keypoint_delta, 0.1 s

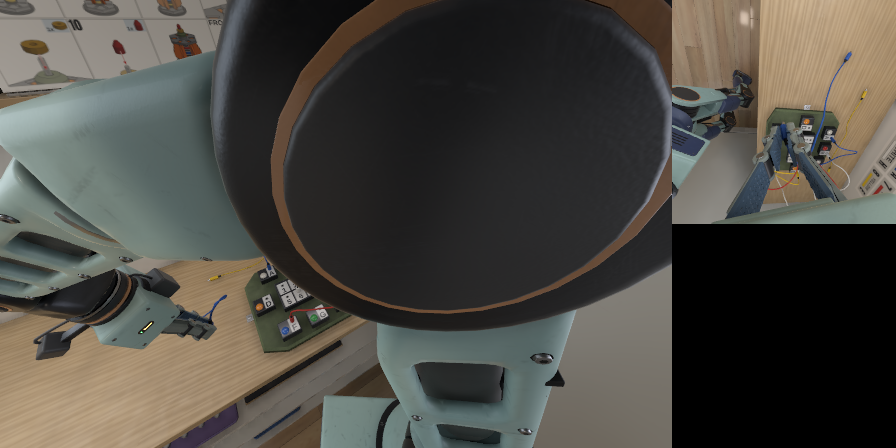R -257 433 186, 14 96 22, -79 -3 62, 11. Head 2 42. Camera 683, 0 67 74, 100 0 0

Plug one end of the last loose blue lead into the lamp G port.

R552526518504493523520495509 E500499
